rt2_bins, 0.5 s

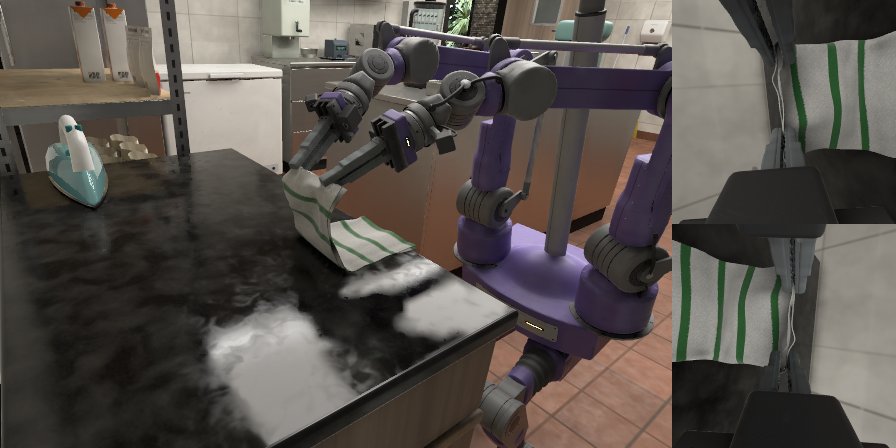R 569 -120 935, 79 26 -55, 57 0 82, 9. L 573 -29 936, 87 -17 -46, -47 0 -88, 3. Camera 919 451 1140, -55 -73 -42, -81 58 4

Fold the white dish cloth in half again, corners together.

0 117 128 122 128 128 128 233 118 128 120 128 128 128 243
